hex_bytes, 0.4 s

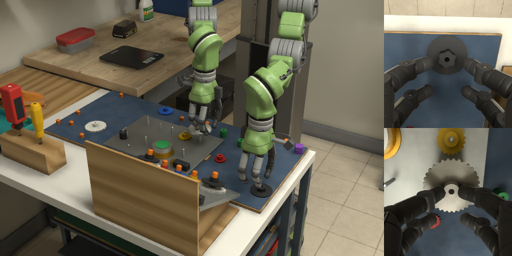R 32 705 1224, 0 100 0, 53 0 85, 12, tips 18 -10 146, 18 19 146, -18 22 147, -18 -22 147. L 161 740 1022, 0 100 0, -53 0 -85, 33, tips 18 24 146, 18 -25 147, -18 -25 146, -18 25 146. Base. Camera 793, 0 50 86, 100 1 0

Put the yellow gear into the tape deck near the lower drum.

80280B8407FA806852FFF800800800800800800800800800800800800800800800800800800BCA800800800800800800800800800800800800800800800
